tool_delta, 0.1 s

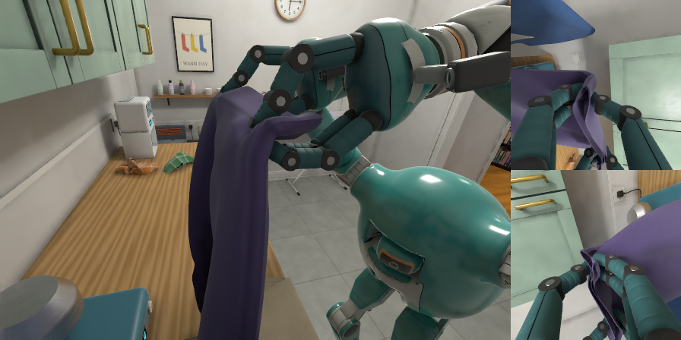R -23 49 303, -93 25 -28, 29 95 -9, 0, tips 0 -11 146, 12 3 147, -12 3 146. L 7 43 185, -93 26 -28, -29 -95 9, 0, tips 0 -6 141, 12 -22 146, -12 -21 145. Base. Camera 1433, 1 44 90, 100 -3 0

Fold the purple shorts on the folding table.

R499483508503499502500t500528483i500478487m500480488 L501517508497501502500t500482487i500520493m500518494 B500500500
